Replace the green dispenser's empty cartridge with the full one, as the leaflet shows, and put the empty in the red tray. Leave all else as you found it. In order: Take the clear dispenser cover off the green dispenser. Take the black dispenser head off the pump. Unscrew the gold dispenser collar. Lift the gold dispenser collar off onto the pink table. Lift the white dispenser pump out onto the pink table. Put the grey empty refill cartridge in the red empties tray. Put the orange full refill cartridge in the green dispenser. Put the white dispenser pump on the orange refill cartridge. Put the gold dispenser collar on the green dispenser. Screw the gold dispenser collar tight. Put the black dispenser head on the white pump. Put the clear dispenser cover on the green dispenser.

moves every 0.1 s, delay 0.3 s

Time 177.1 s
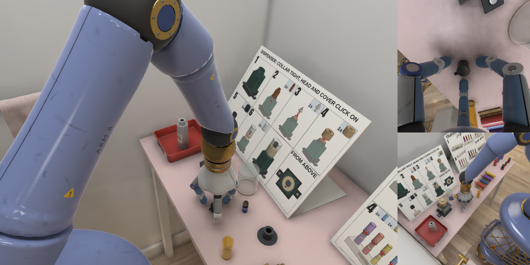C541 R512659362499600501588501452037t500472645i522513644m478513644e486527328

Rt500498501i503501502m498502502
Rt500499504i504502505m497502505
R500498500t500508502i496498503m505498503
R499490499t500510501i492496501m505497501
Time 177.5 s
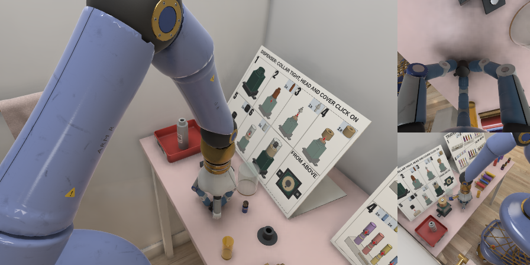C541 R512659363499600501588501452025t500477644i517510643m483509643e486527328

R499480499t500506500i495498500m505497500
R500470500t500505498i494496497m507496497
R501465501t500514493i483490490m519489489
R501464501t500519489i477486484m525486483
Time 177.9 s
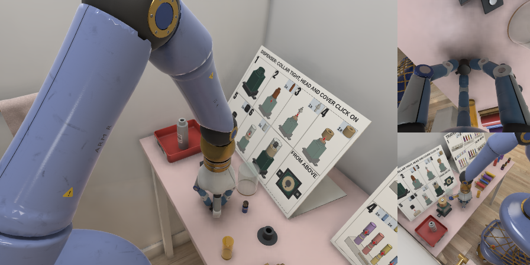C541 R511656362499600501588501452022t500482647i517510647m483510647e485526327

R500464500t500516492i480488488m520488488
R500464499t500514493i482489489m518490489
R501463499
R501464499i482490490m517490490
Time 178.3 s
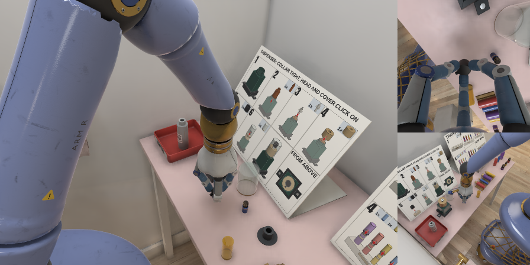C541 R512640363500600502588501452017t500484646i515509646m486508646e478517318

R500466501
R500468507
R501471515499501500500
R503480529499502500500
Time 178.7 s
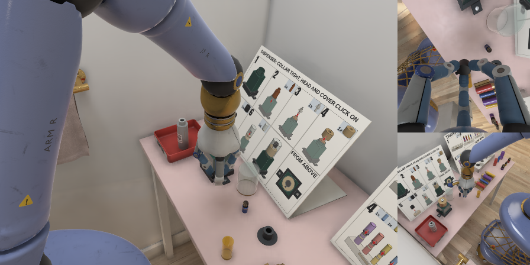C541 R512624362500600502588501452017t500484646i515509646m486508646e472511311

R504489541500503501500i483489490
R504497548500503501500
R504500550500504500500
R503501548
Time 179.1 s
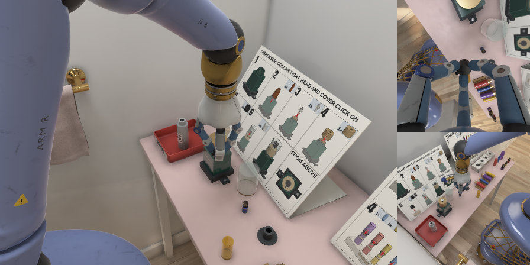C541 R512615374499600501586501450017t500484646i515509646m486508646e473513315

R503503541501503499500
R502508527
R501513513
R500513505501500500500t500511495i486490492m514492492
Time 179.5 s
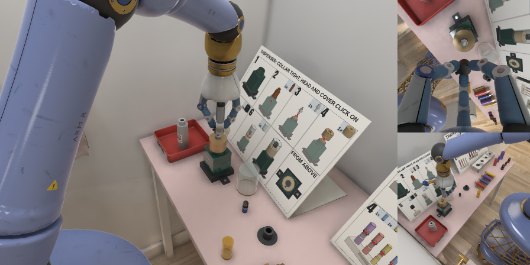C541 R514615394499600500584501446017t500484646i515509646m486508646e477522328

R500510501t500509496i489492494m512493494
R500506499
Rm511494494
hold
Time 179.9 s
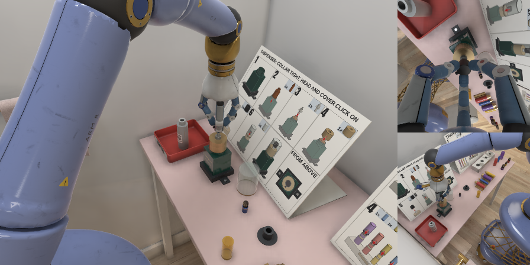C541 R514620397499600501583501445018t500483646i515509646m486508646e478525332

hold
R500502499
R500504499
R500506499
R499506499
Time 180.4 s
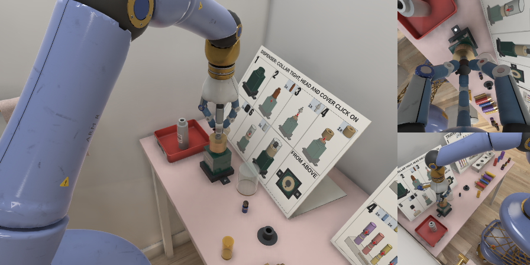C541 R514621397499600501583501445018t500483646i516509646m486508646e478525332

R499507499t500510495i488492493m512493494
R500508500t500512494i485490492m514492493
R501507500t500514493i483489490m516491491
Rt500516492i481488488m518489489
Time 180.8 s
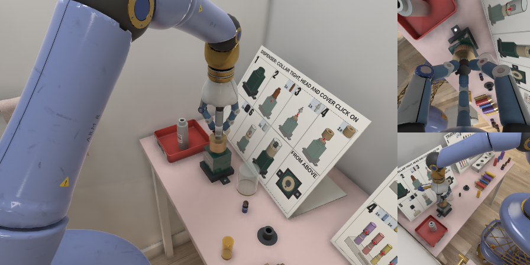C541 R514623397499600501583501445018t500483646i516509646m486508646e478526332

Ri480488488m519489489
hold
Rt500517491m519489488
R500499500
R500496500
